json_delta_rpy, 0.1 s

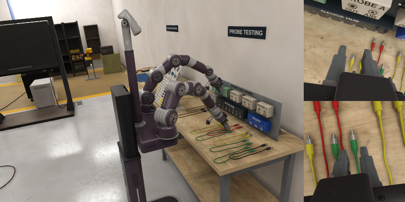R 584 -3 59, 55 -1 -84, -2 -100 1, 21. L 647 160 270, 54 4 -84, 8 -100 0, 28. Base. Camera -304 -1248 867, 25 90 -35, 95 -30 -10

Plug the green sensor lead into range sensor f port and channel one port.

{"right": {"position": {"x": 6.9, "y": -0.3, "z": -6.3}, "rotation": {"roll": 0.2, "pitch": 0.0, "yaw": 0.0}}, "left": {"position": {"x": -0.3, "y": -0.2, "z": 0.1}}}
